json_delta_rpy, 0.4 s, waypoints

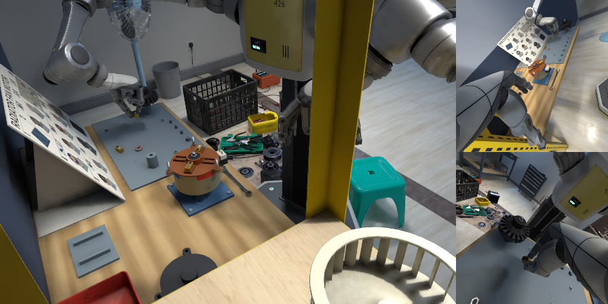R 490 -222 58, -9 2 -100, -98 20 9, 1, tips 16 37 135, 17 61 136, 7 49 68, -12 46 60. L 439 390 187, -1 0 -100, -61 79 0, 104, tips 9 10 133, 26 -112 134, 7 -112 135, -11 -43 71. Base. Camera 930 704 553, -53 -63 -56, -72 69 -8

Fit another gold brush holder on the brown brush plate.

{"right": {"position": {"x": 1.7, "y": 28.0, "z": 59.7}, "rotation": {"roll": -0.5, "pitch": -0.6, "yaw": 27.3}, "grip": 0.00, "thumb": {"thumb_x": 0.9, "thumb_y": 12.5, "thumb_z": -4.0}, "index": {"index_x": 2.0, "index_y": -12.1, "index_z": -4.1}, "middle": {"middle_x": 0.0, "middle_y": 0.0, "middle_z": -0.2}}, "left": {"position": {"x": 0.1, "y": 0.1, "z": 0.0}, "grip": 0.99, "thumb": {"thumb_x": -0.4, "thumb_y": 0.2, "thumb_z": 0.6}, "index": {"index_x": 0.0, "index_y": -0.2, "index_z": 0.0}, "middle": {"middle_x": 0.4, "middle_y": -0.8, "middle_z": 0.4}, "ring": {"ring_x": 0.0, "ring_y": 0.0, "ring_z": 0.1}}, "base": {"forward": 0.0, "left": 0.1, "turn_left": 0.0}}
